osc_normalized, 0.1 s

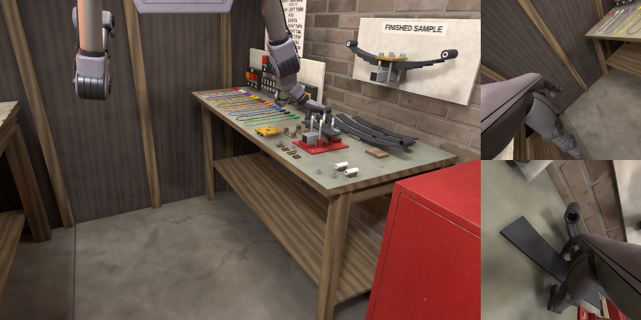R 303 -611 867, -40 -9 -91, 7 -100 6, 36, tips 16 13 112, 24 83 115, 5 44 74, -11 40 66, -27 38 59. L 440 297 1142, 0 0 -100, -100 0 0, 96, tips 15 12 123, 26 -105 124, 5 -106 125, -16 -106 122, -40 -102 103. Base. Camera -990 87 1353, 88 -22 -41, -25 -97 -1

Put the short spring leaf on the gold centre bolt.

[-0.014, -0.009, 0.007, -0.001, 0.004, -0.019, 0.54, 0.003, 0.027, -0.001, 0.000, -0.028, -0.006, 0.000, 0.000, -0.006, 0.000, 0.000, -0.006, 0.000, 0.000, -0.013, 0.000, 0.000, 0.000, 0.000, 0.000, 0.000, -1.00, 0.000, 0.000, 0.000, 0.000, 0.000, 0.000, 0.000, 0.000, 0.000, 0.000, 0.000, 0.000, 0.000, 0.000, 0.000, 0.000, 0.000, 0.000]
